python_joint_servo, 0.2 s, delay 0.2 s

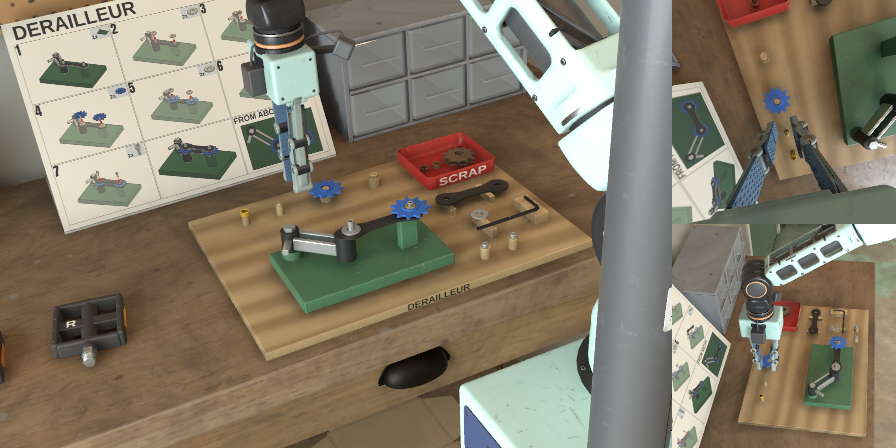R joints -12 46 -2 74 2 60 100, 621 117 952, 0 0 -100, -100 0 0, 25. Torso joints 375. Base. Camera -425 452 1555, 79 -29 -53, -40 -91 -9
arm.servo_j([-0.217, 0.801, -0.033, 1.290, 0.026, 1.052, 1.752])
arm.gripper.move(0.025)
torso.move(0.375)
base.move(0.000, 0.000, 0.000)

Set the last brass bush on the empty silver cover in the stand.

arm.servo_j([-0.328, 0.867, -0.034, 1.182, 0.032, 1.091, 1.862])
